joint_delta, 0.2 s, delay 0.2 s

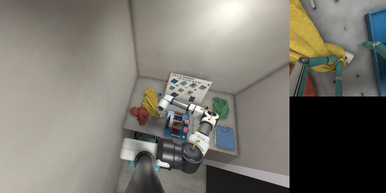R joints 54 37 -91 98 -123 72 28, 382 -92 827, 0 0 -100, -79 -61 0, 46, tips 0 -6 199, 64 37 200, -5 7 198. Torso joints 547. Base. Camera 33 2 2048, 40 7 -92, 16 -99 0

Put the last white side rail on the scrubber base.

R495499499487498490491485t500508498i500500500m507492496 B500500500
